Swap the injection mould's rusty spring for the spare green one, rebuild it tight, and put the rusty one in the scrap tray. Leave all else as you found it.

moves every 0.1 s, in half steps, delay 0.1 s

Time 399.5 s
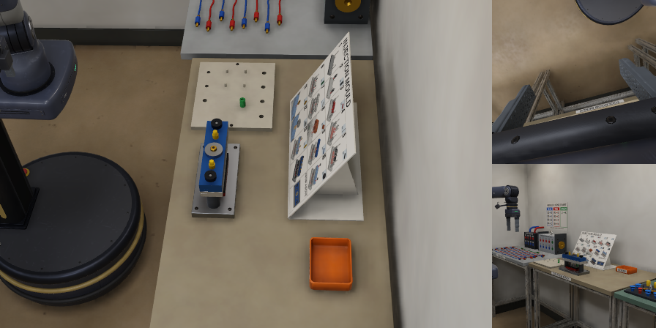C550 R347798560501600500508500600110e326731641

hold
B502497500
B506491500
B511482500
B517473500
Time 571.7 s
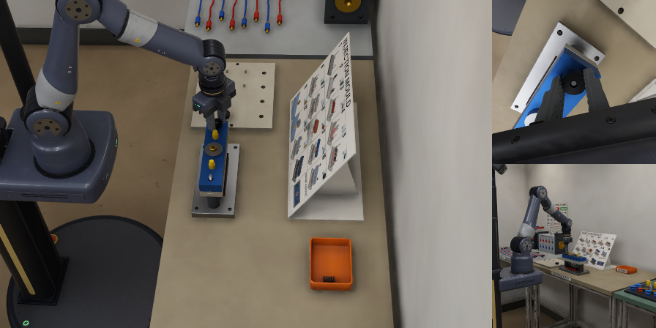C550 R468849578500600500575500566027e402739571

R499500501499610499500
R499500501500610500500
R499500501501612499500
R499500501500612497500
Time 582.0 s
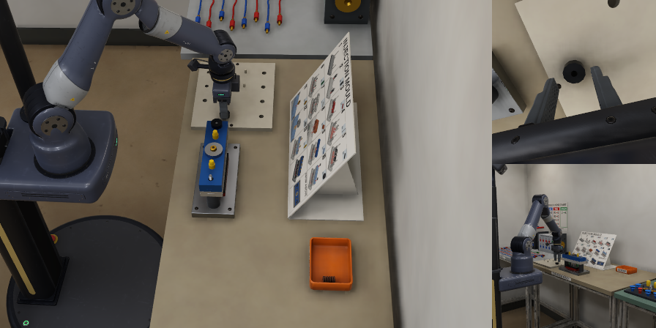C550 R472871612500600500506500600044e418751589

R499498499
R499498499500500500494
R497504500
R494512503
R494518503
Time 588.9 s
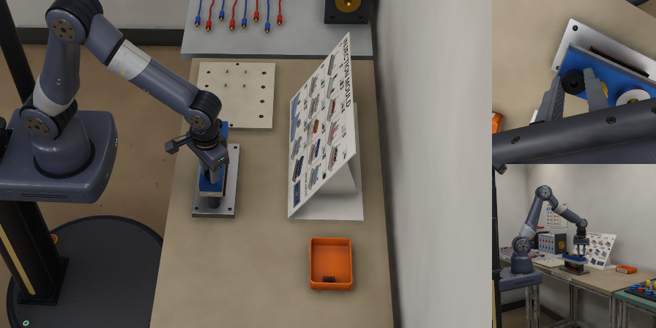C550 R466848534500600501457500590027e401739556

R500504503500610500500
R499504501500612500500
R499504501500614500500
R499504501500612500500
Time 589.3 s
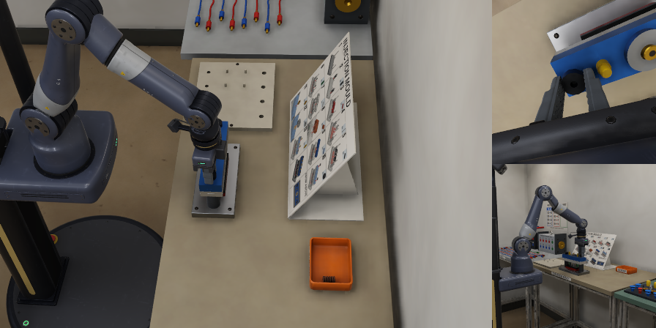C550 R466848534501600501528499596027e401739556

R500504503500610500500
R500504503500610500500
R500504503500612500500
R500504503500614500500
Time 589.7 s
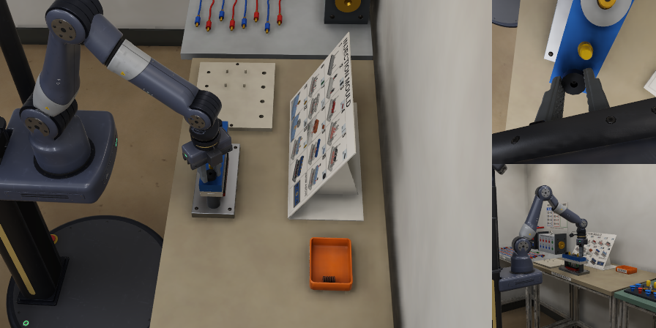C550 R466848534501600500594499534027e401739556

R500504503500612500500
R500504503500612500500
R500504503500612500500
R500504503500612500500
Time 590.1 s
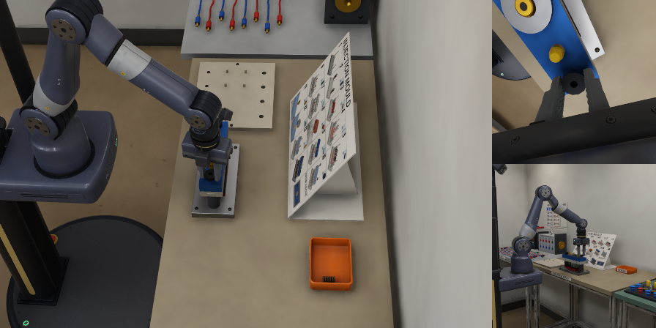C550 R466848534500600500593500462027e401739556

R500504503500610500500
R500504503500612500500
R500504503500606500500
R500504503500566500500
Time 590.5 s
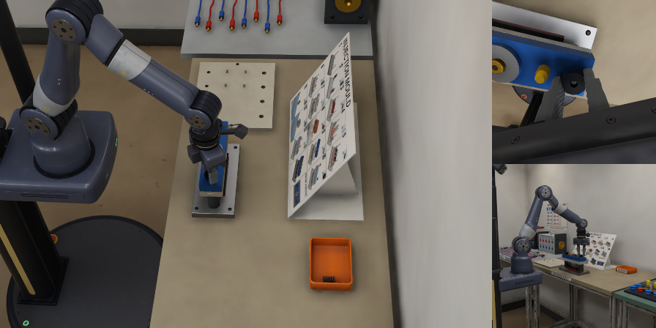C550 R466848534500600500536500407027e402739556

R500504503500524500500
hold
hold
R500500500
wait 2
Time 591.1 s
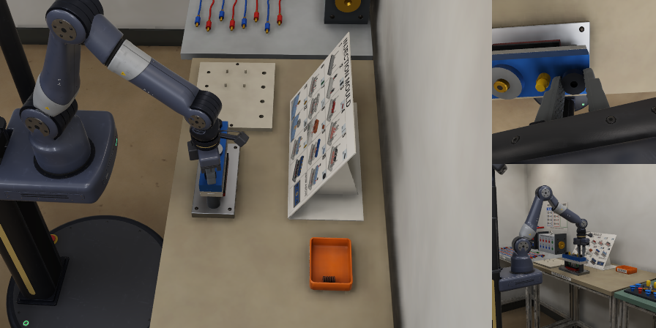C550 R466848534500600500517500401027e402739556

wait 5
R500500500500500500510
R500500500500500500507
hold
hold
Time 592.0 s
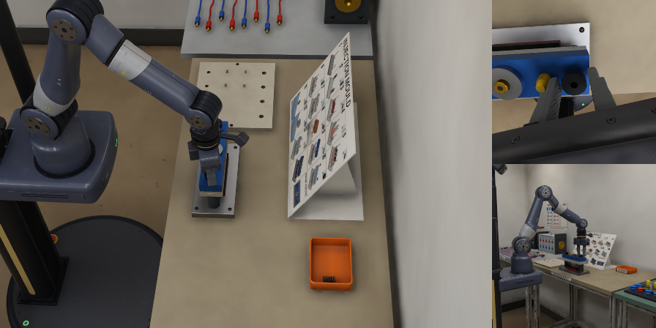C550 R466848534500600500517500401034e402739556

R497500500500490500500
R497500500500450500500
R499502501500410500500
R499502501500394500500
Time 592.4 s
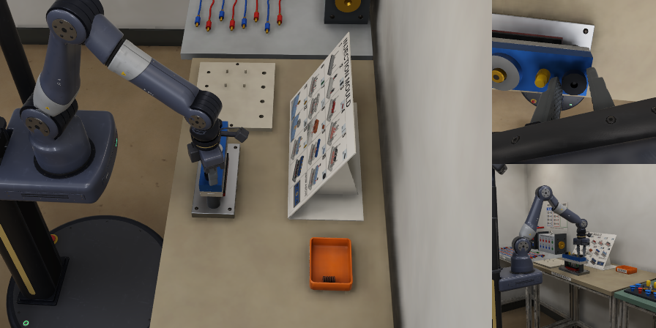C550 R466848534500600500541500409034e402739556

R499500501500390500500
R500498500500390500500
R499500499500390500500
R499500499501390501500
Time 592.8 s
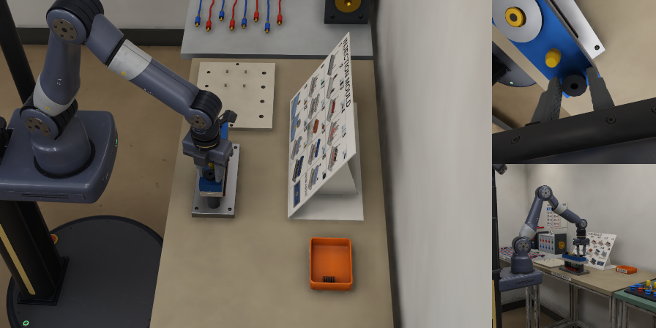C550 R466849534501600500598500480034e402739556

R499498499501390501500
R500498500500390500500
R499500501500388500500
R497500500500390500500
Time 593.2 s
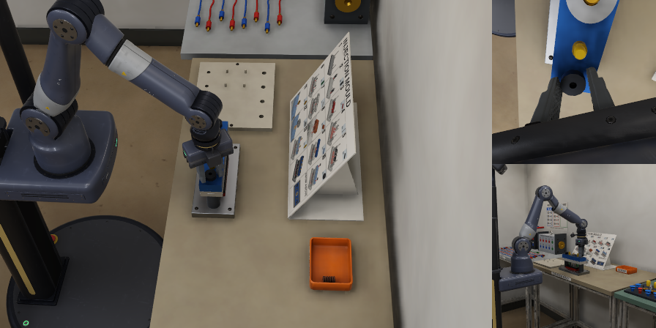C550 R466849534500600500581500559034e402739556

R499498499500390500500
R499498499500390500500
R499500501501388501500
R499500501501388501500
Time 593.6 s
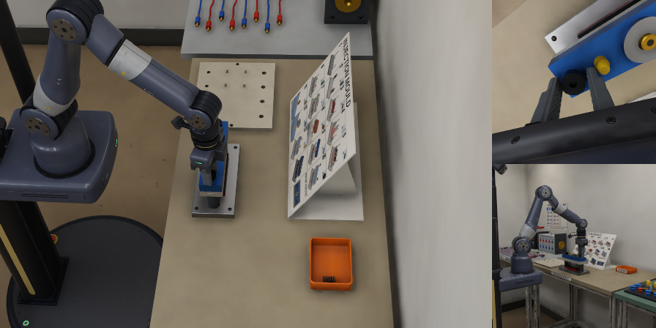C550 R466849534500600500511500599034e402739556

R500498500500390500500
R499498499500390500500
R497500500500390500500
R499500499500390500500
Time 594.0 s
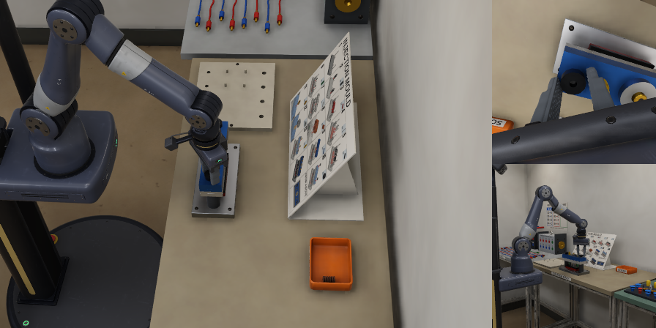C550 R466848534500600500441500581034e402739556

R500498500500390500500
R500498500500388500500
R497500500500388500500
R497500500500388500500
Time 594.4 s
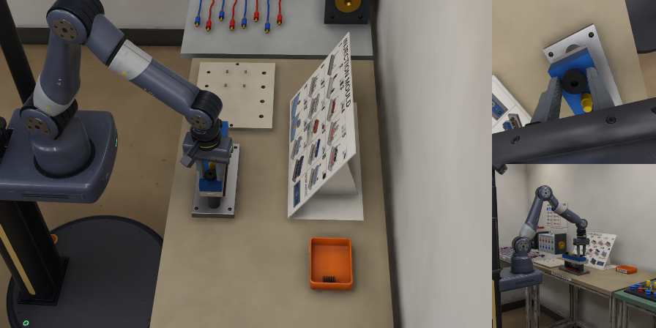C550 R466849534500600500400500499034e402739556

R499498499500392500500
R500498500500390500500
R500498500500400500500
R497500500500442500500
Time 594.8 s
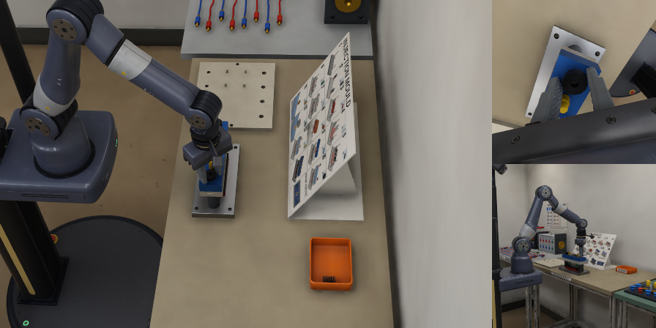C550 R466848534500600500431500428034e402739556

R497500500500480500500
hold
R500498500500500500488
hold
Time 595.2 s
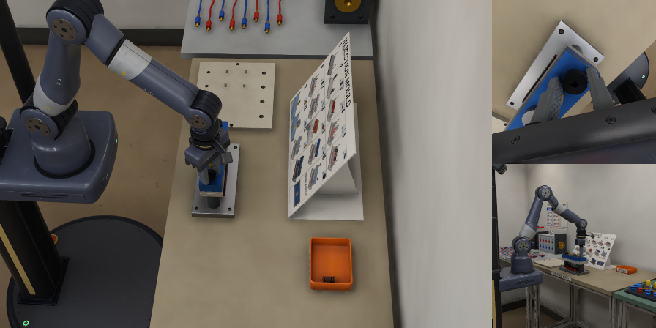C550 R466848534500600500437500422034e402739556

hold
hold
R500500500500512500500
R500500500500552500500
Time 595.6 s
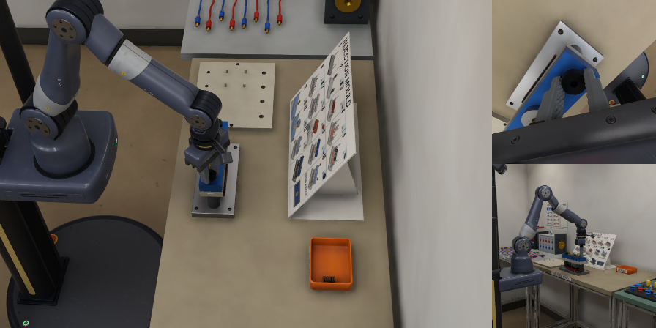C550 R466848534500600500437500423027e402739556

R500500500501592499490
R500500500500608500500
R500500500500610500500
R500500500499610499500
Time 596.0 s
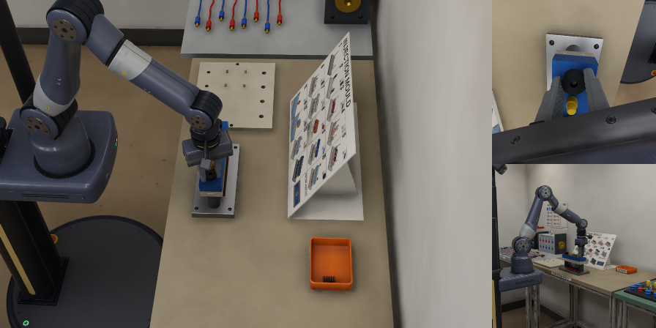C550 R466848534500600500401500489027e402739556

R500500500499610499500
R500500500499610499500
R500500500500610500500
R499500501499610499500
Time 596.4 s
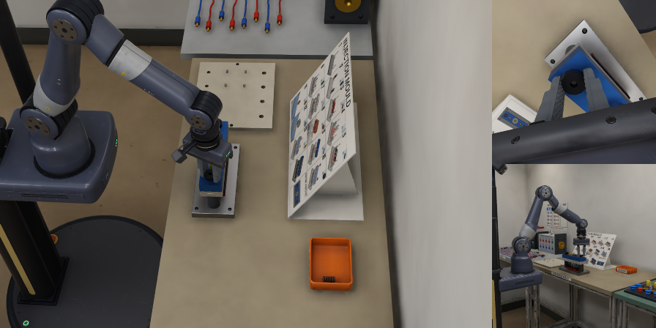C550 R466848534500600501419500558027e402739556

R499500501499612499500
R499500501500610500500
R499500501500610500500
R499500501499610499500
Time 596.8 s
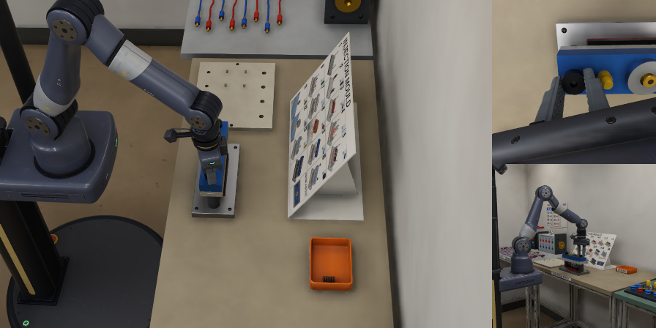C550 R466848534500600501499499600027e402739556

R499500501499612499500
R499500501500610500500
R499500501500610500500
R499500501500612500500
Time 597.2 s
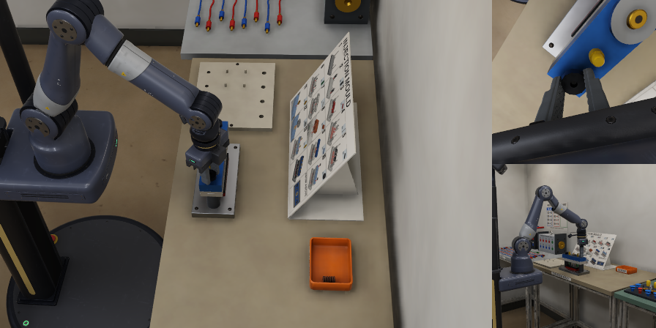C550 R466849534500600501566499575027e402739556

R500500503500610500500
R500500503500610500500
R500500503500610500500
R500500503500612500500
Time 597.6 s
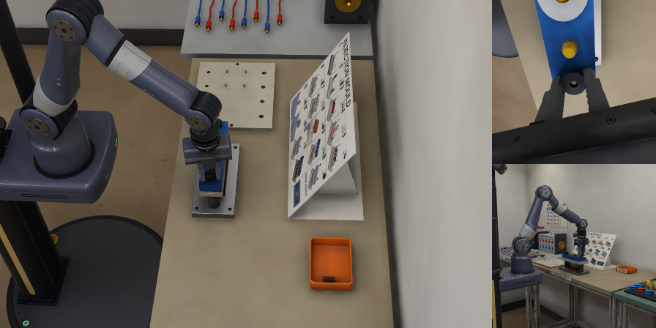C550 R466849534500600501600500491027e402739556

R500500503500612500500
R500500503500610500500
R500500503500610500500
R500500503500610500500
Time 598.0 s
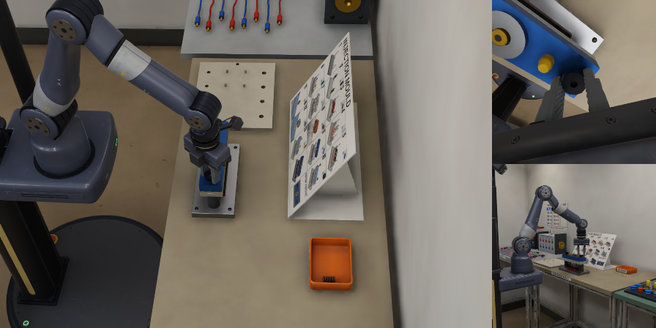C550 R466849534501600501568500427027e402739556

R500500503500600500500
R500500503500558500500
R501500501500520500500
hold
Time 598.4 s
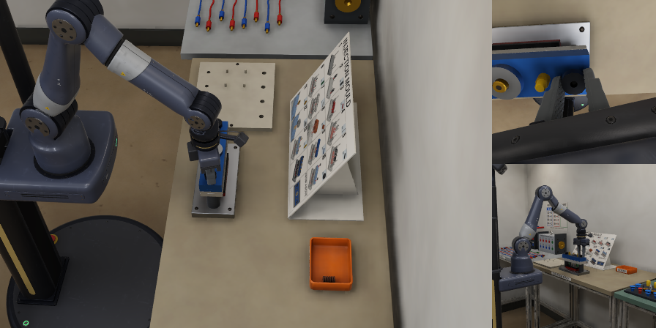C550 R466849534500600501516500401027e402739556

hold
R500500500500500500500
hold
hold
hold
R500500500500500500500
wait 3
R500500500500500500510
R500500500500500500507
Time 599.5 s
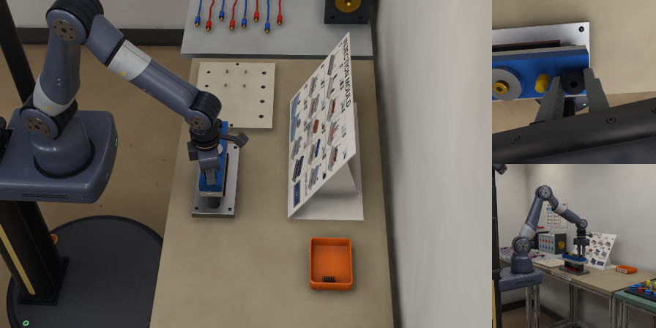C550 R466849534501600501515500401028e402739556

hold
hold
R497498500500498500500
R497498500500464500500
R499500501500420500500
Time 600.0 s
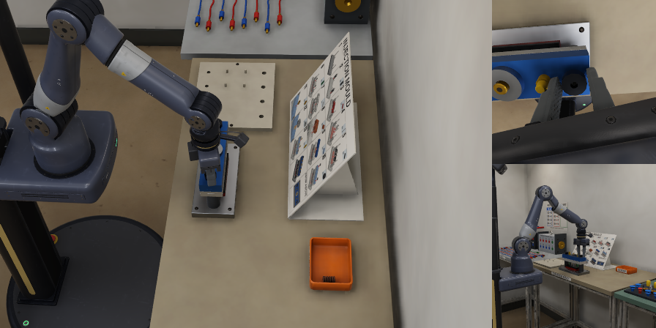C550 R466849534500600501520500402034e402739556

R501500501500398500500
R500500500500390500500
R499500499500388500500
R497500500500390500500
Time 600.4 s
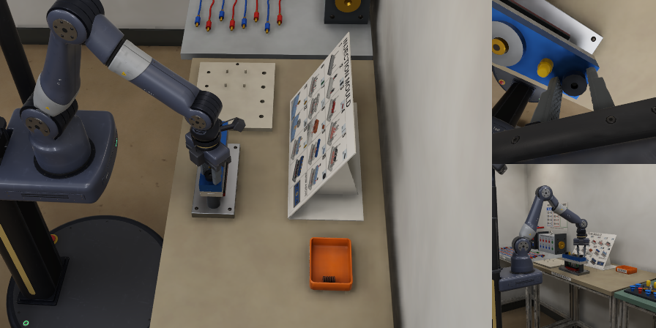C550 R466849534500600500582500443034e402740556

R499498501500390500500
R500498500500390500500
R499498499500390500500
R499500499501388501500
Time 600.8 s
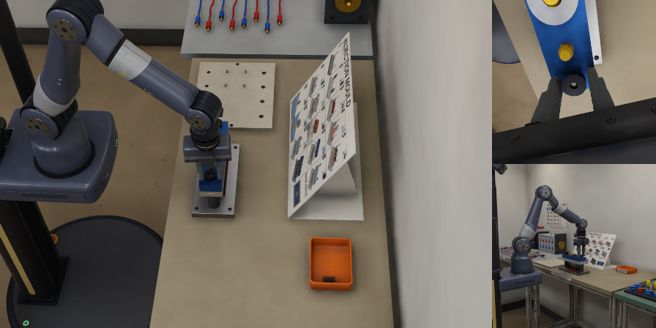C550 R466849534501600500597499523034e402739556

R497500500501390501500
R499500501500390500500
R499498501500388500500
R500498500500390500500
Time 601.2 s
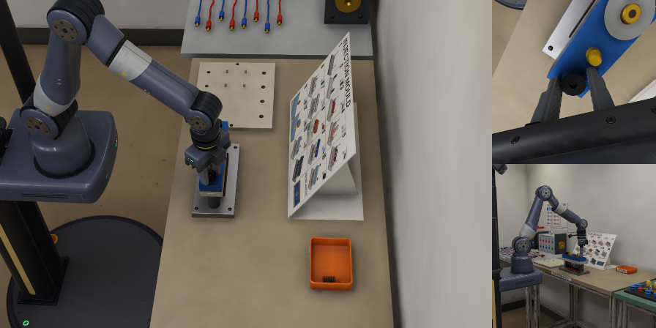C550 R466849534500600501548499588034e402740556

R499500499500390500500
R499500499500390500500
R499500499500390500500
R500498500500388500500
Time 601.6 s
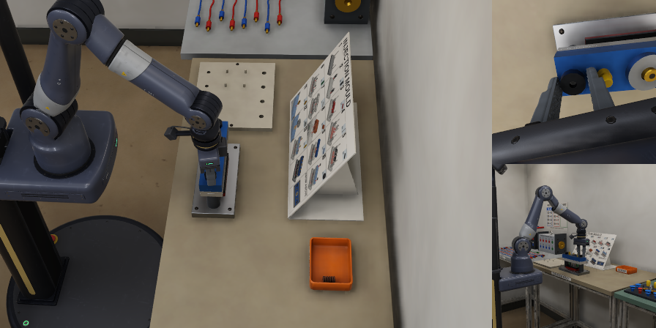C550 R466849534500600500478500597034e402740556

R499498501500388500500
R497500500500390500500
R497500500500390500500
R499500499500390500500
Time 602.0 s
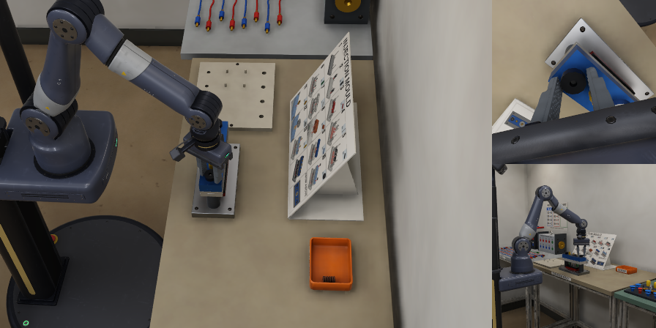C550 R466849534500600500412500548034e402739556

R500498500500390500500
R500498500500388500500
R499498499500390500500
R499500499500392500500
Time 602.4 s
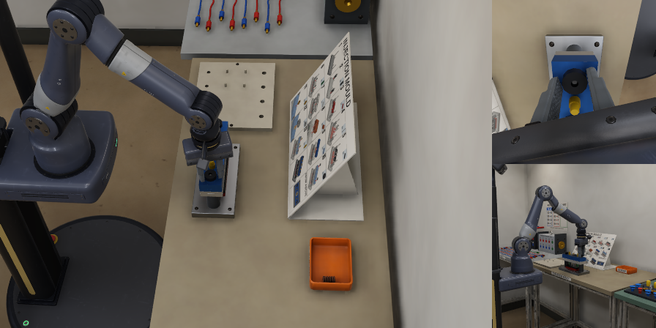C550 R466849534500600500410500457034e402739556

R497500500500424500500
R499500501500466500500
hold
R500498500500500500488
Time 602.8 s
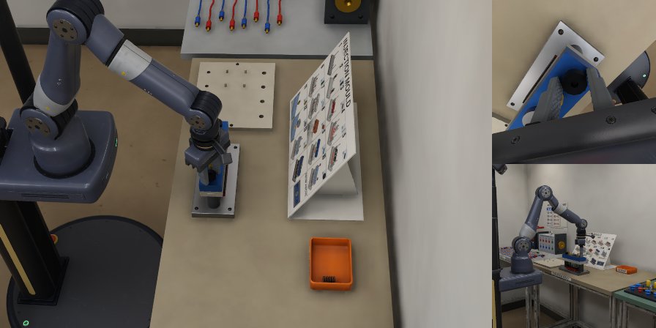C550 R466849534500600500438500422034e402740556

hold
hold
hold
R500500500500502500500
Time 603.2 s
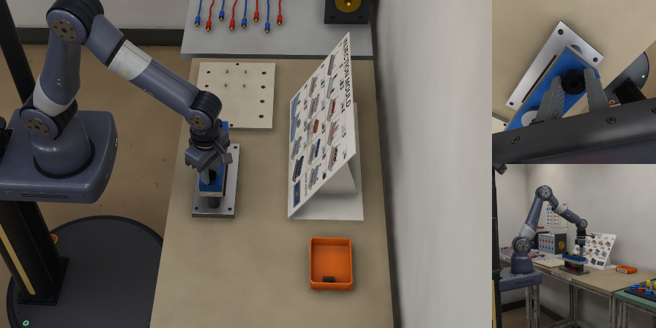C550 R466849534500600500437500422027e402739556

R500500500500534500500
R500500500500578500490
R501500501500604500500
R500500500499612499500
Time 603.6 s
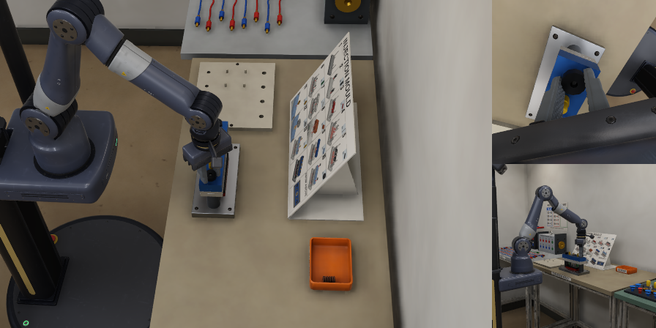C550 R466849534500600500413500451027e402740556

R500500500499610499500
R500500500500610500500
R500500500499612499500
R500500500499612499500
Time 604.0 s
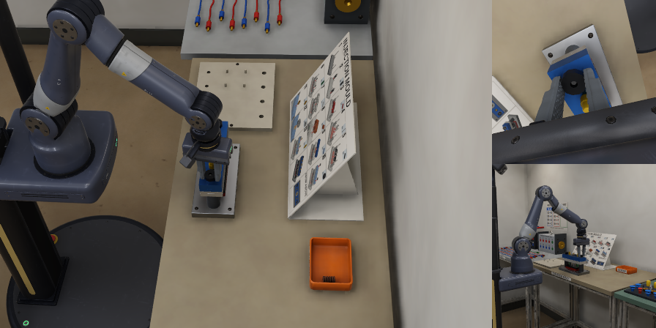C550 R466849534500600500409500542027e402740556

R499500501500610500500
R499500501499610499500
R499500501499610499500
R499500501500608500500
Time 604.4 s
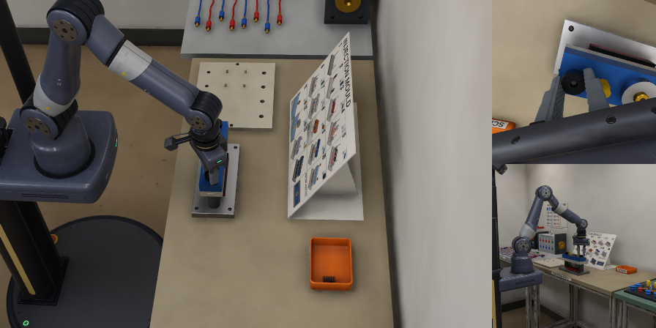C550 R466849534500600501461500592027e402740556

R499500501500610500500
R499500501499612499500
R499500501499610499500
R499500501500610500500
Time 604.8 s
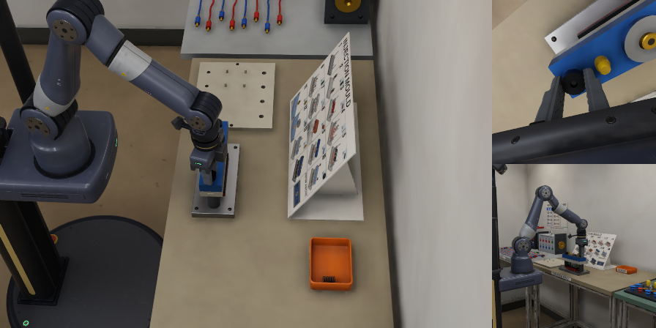C550 R466849534500600501551499586027e402740556

R499500501500610500500
R500500503500612500500
R500500503500610500500
R500500503500612500500
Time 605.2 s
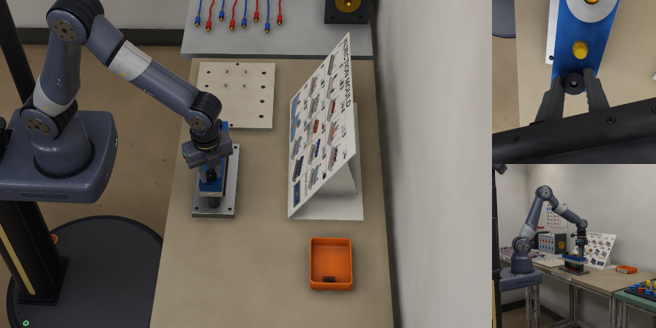C550 R466849534500600501598499520027e402740556

R500500503500610500500
R500500503500612500500
R500500503500610500500
R500500503500610500500
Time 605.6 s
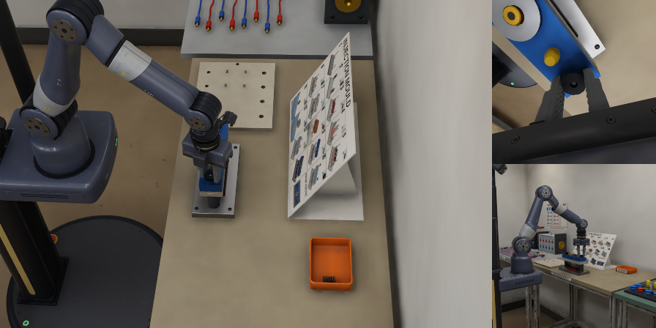C550 R466849534500600501586500449027e402740556

R500500503500612500500
R500500503500608500500
R500500503500576500500
R501500501500534500500
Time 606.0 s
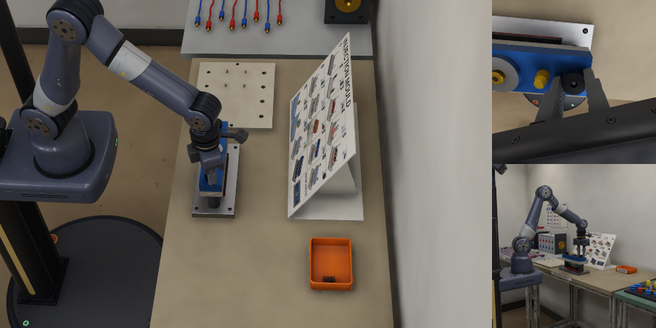C550 R466849534500600501519501402027e402740556

hold
hold
R500500500500500500500
hold
hold
hold
R500500500500500500500
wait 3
R500500500500500500510
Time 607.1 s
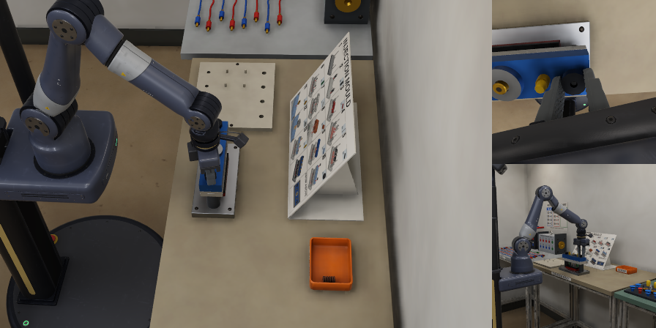C550 R466849534500600501515501401027e402740555

R500500500500500500507
hold
hold
R497498500500496500500
R497498500500460500500
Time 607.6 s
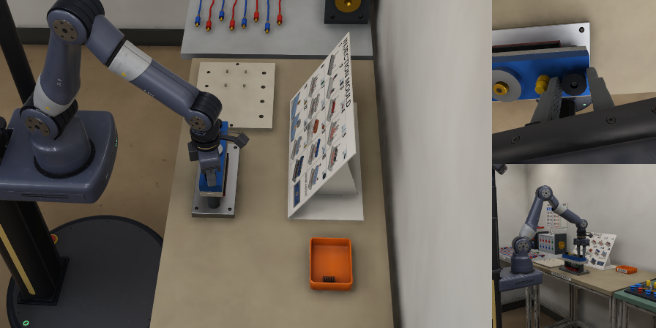C550 R466849534500600501516501401034e402740555

R499500501500418500500
R501500501500396500500
R500500500500390500500
R497500500500390500500
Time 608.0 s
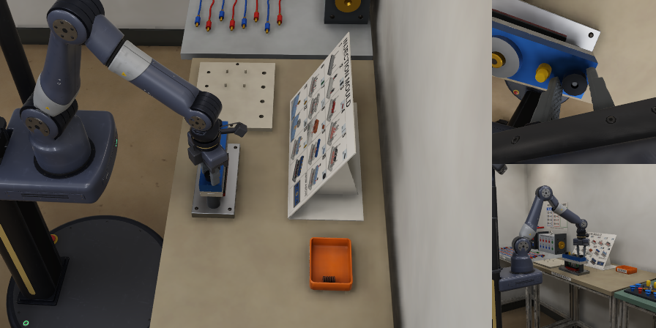C550 R466849534500600501570500429034e402740556

R497500500500390500500
R500498500500388500500
R500498500500390500500
R499500499500390500500
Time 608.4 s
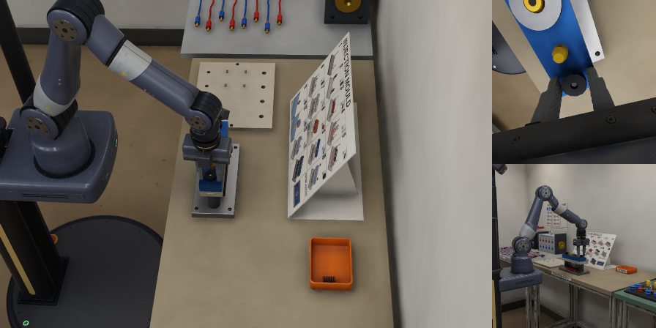C550 R466849534500600500600500505034e402740556

R497500500500390500500
R497498500501390501500
R500498500501388501500
R500500500500392500500
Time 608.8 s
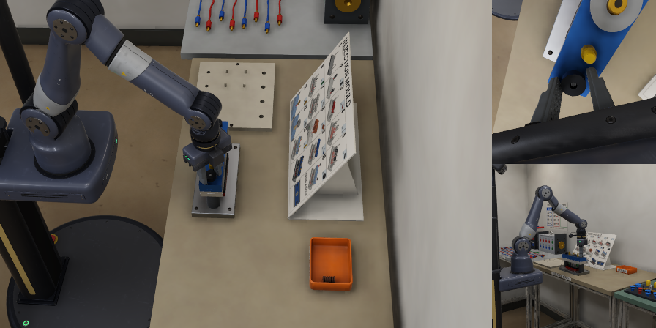C550 R466849534500600501563499577034e402740556

R497500500500390500500
R497498500500390500500
R500498500500392500500
R500500500500388500500
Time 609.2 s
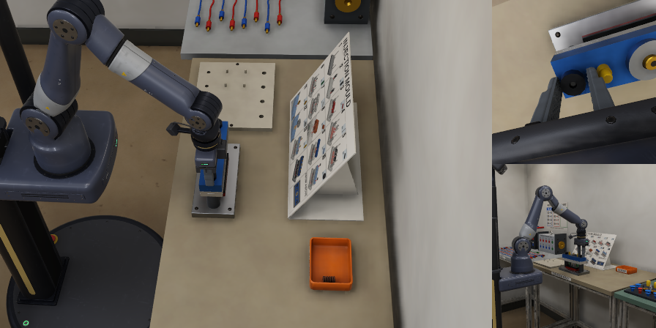C550 R466849534500600501496500600034e402740556

R499500499500390500500
R499500499500390500500
R499498499500388500500
R499500501500388500500
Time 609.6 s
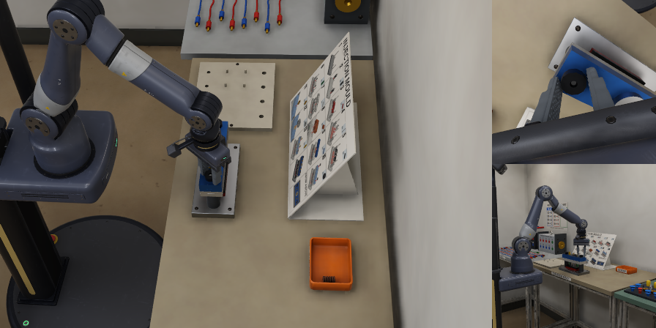C550 R466849534500600500423500564034e402740556

R499500501500392500500
R499498501500390500500
R499498499500390500500
R499500499500390500500
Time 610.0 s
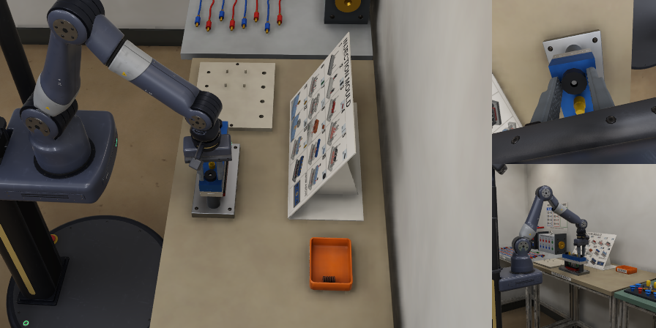C550 R466849534500600500403500475034e402740556

R499500499500394500500
R499500501500426500500
R499498501500472500500
R499498499
